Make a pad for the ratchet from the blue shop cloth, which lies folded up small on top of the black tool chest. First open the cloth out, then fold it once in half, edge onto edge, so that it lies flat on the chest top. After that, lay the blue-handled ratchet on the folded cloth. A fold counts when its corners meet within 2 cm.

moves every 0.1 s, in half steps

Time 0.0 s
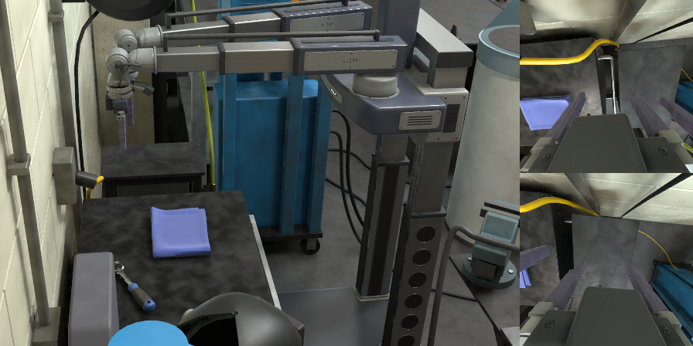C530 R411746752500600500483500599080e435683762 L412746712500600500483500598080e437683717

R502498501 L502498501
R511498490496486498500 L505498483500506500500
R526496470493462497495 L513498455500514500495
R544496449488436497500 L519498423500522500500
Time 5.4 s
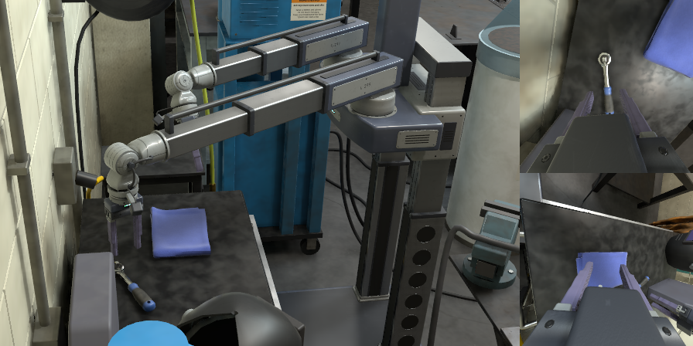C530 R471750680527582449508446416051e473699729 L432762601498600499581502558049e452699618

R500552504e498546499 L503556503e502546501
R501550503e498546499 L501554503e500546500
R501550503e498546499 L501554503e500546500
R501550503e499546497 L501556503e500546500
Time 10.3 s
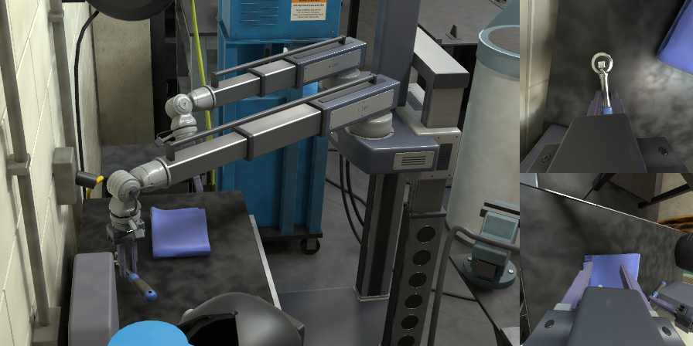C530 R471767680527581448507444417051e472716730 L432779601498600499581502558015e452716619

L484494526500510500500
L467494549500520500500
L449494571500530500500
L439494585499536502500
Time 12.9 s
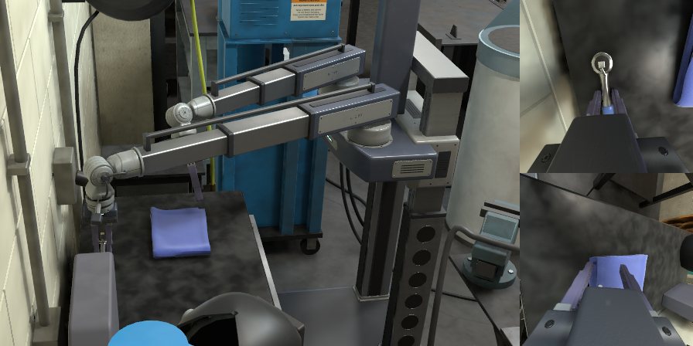C530 R471773680527581448507444417051e472722730 L411785629497600499598503518024e434722643

hold
hold
hold
hold
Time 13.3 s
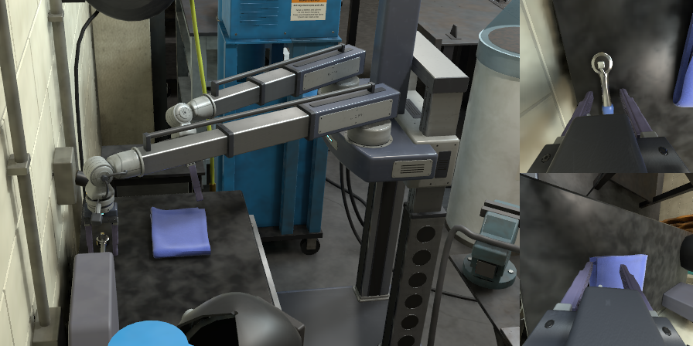C530 R471773680527581448507444417051e472722730 L411785629497600499598503518050e434722643

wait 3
R501494503 L501492503
R501484503e500486500 L501484503e499486497
R502474501e500478500 L501474503e499478497
R502476501e500480500 L501476503e499480497
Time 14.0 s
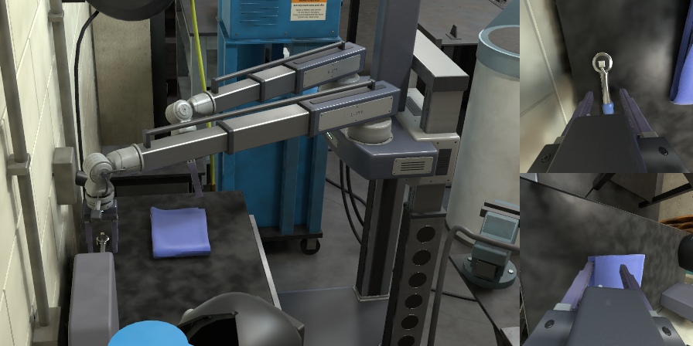C530 R471770680527581448507444417051e472720730 L411782629497600499598503518050e434720643

hold
hold
hold
R500498504 L499494502510500517500
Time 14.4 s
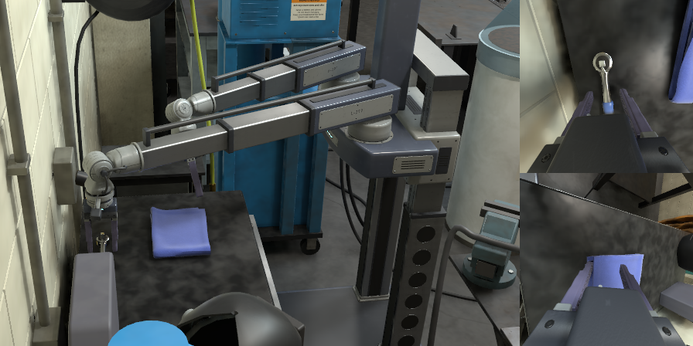C530 R471770680527581448507444417051e472719730 L411782629496600500598504518050e434719643

L497488501520500535500
R498496505 L501472498528500551500
R496496505 L500454500531500558500
L505450502527500549500
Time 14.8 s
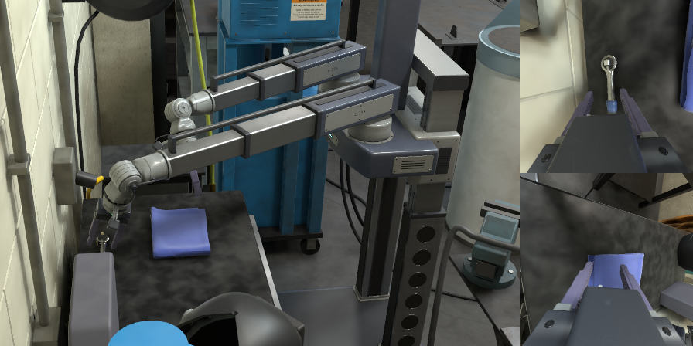C530 R470770681527581448507444417051e472719730 L410776629463591518592533522050e451719634

R498498504 L511460505518500534500
R498498505 L518476508512498518500
R498498505 L527488512507496505500
R498498504 L537496514507490499500
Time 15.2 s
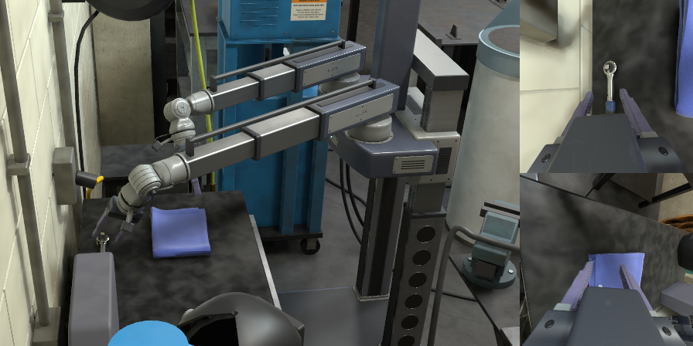C530 R469770681527581448507444417051e471719731 L415772630453585524587541526050e462719631

R498498504500502500500 L546496516508486497500
L555498520510480493500
L561498525512478492500
R498496504 L570496531515474491500
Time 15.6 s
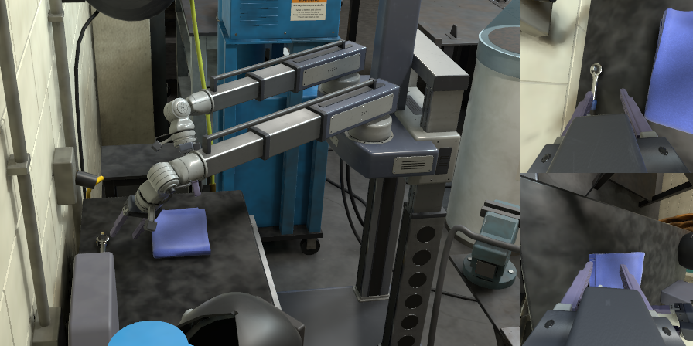C530 R469770681527581448507444417051e471719731 L426773634453585524584535542050e472719635

L577496534517468490497
L584498537518464488500
L590498539519462487500
R498496504 L598498545522458486500
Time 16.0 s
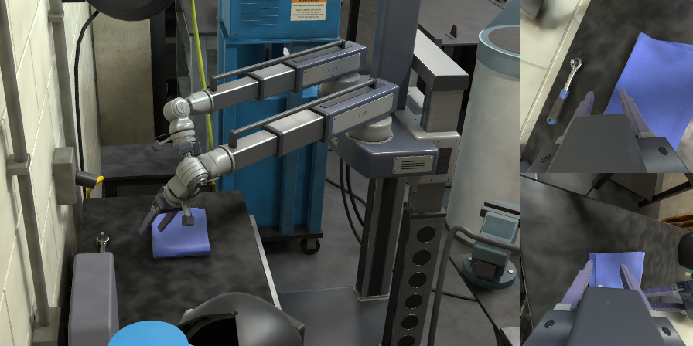C530 R469770681527581448507444417051e471719731 L443773641454585523572521566047e488719643

L605500549524454486500
L615500553526450485500
R501498503 L619502557527446483500
L622502560528444482500
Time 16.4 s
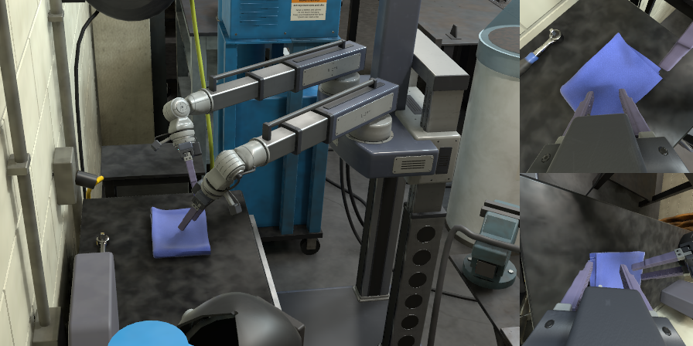C530 R468770681527581448507444417051e470719731 L467773652455586522544500590047e510719655

L628502563529442480497
L631502564530440481500
L627502565528442482500
L603502554522452484500
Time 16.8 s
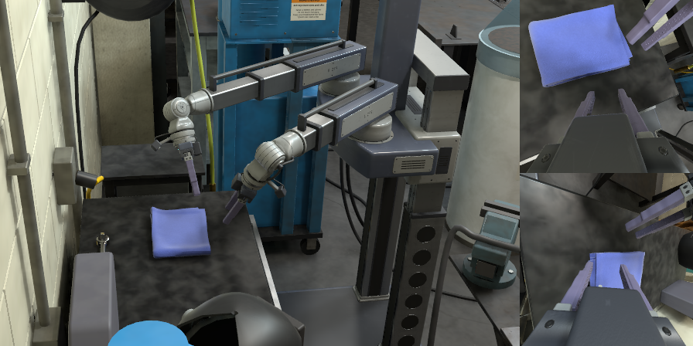C530 R468770681527581448507444417051e470719731 L493774665456587521503478597044e533719669

L578502541516464488500
L541502520510480493500
L516500509
L499500502501500498500
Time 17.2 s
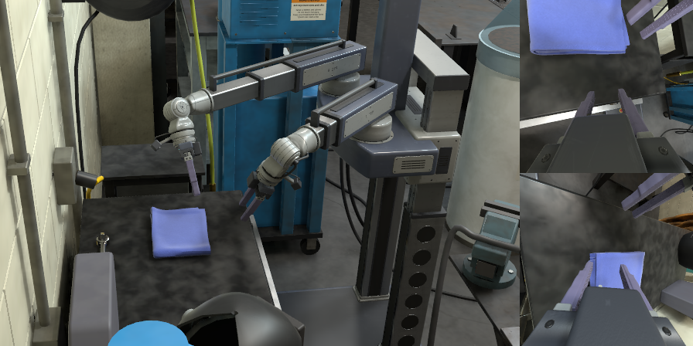C530 R468770681527581448507444417051e470719731 L501774668458588521489472595044e543719675

hold
R499498502
L501498503
hold
R499498502 L502498505
hold
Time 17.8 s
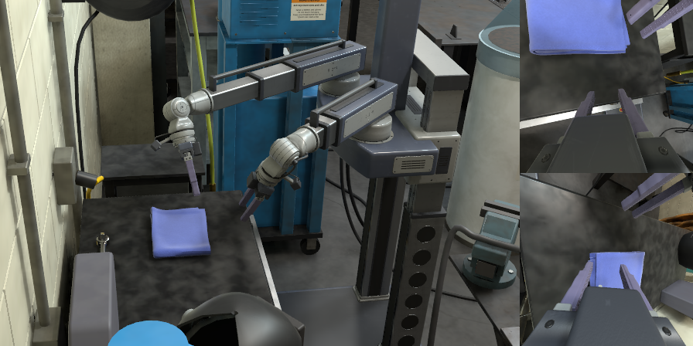C530 R468770681527581448507444417051e470719731 L501774669458588521490472595044e542719675

hold
R499498502
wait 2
R499526502519500511500 L499500502498500499500
R499550502540500522500
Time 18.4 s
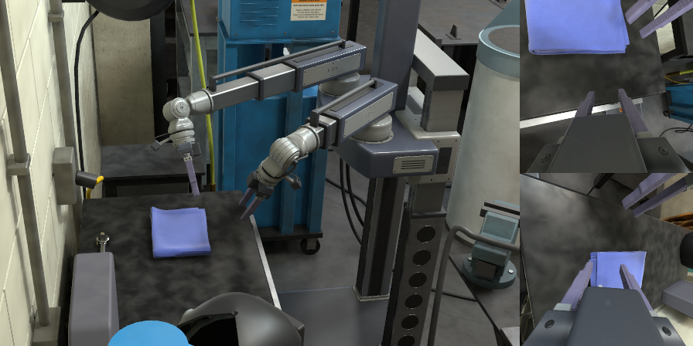C530 R468772682525584452508449415051e471719729 L501774669458588521489472596044e542719676

R500554500551500527500 L498502499499500497500
R497542501551500527500 L498502499499500497500
R497528501553500528500 L499502502497500497500
R499516502550500526490 L499500502
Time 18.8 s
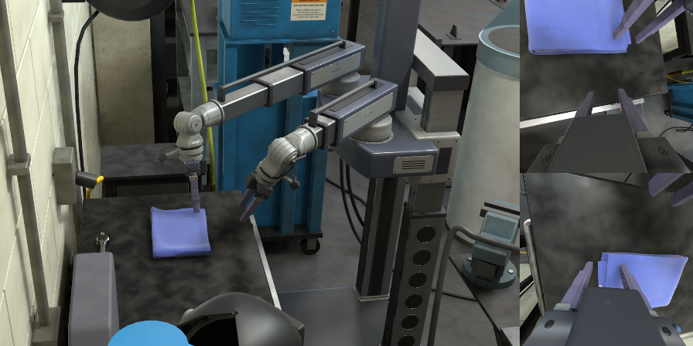C530 R468781681507599486515485402051e479719710 L500775669460589520489474596044e541719676

R502504496532500516500
R502498495513500506480
R501498494502500501500
R501498492500500500479
